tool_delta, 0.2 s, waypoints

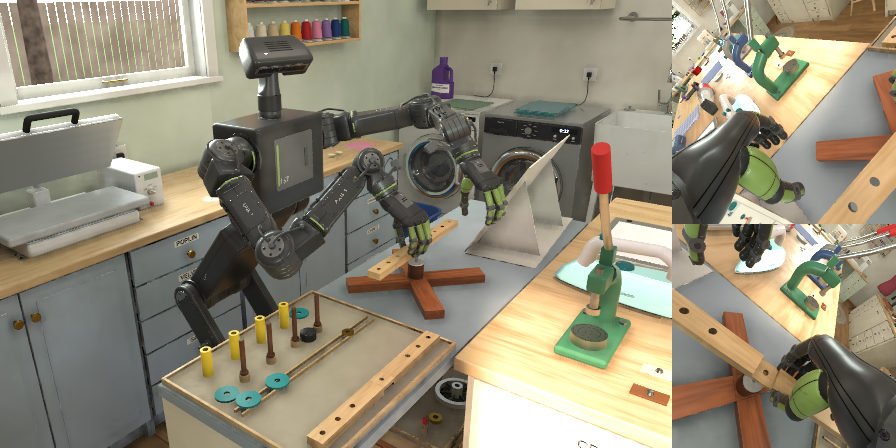R 168 554 1261, 2 100 1, 84 -1 -55, 25, tips 15 28 124, 21 68 125, 5 68 125, -12 67 122, -28 65 110. L 341 508 1347, 0 100 0, -57 0 82, 65, tips 15 -7 125, 21 -86 125, 4 -86 126, -12 -87 122, -27 -89 109. Base. Camera 663, -1 36 93, 100 2 0

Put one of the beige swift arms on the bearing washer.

R499500504500500500485t503539482i499478493m499486495r500494498l500500500 L500500500500500501501t500500500i500500500m500499499r500500500l499500500 B499500500
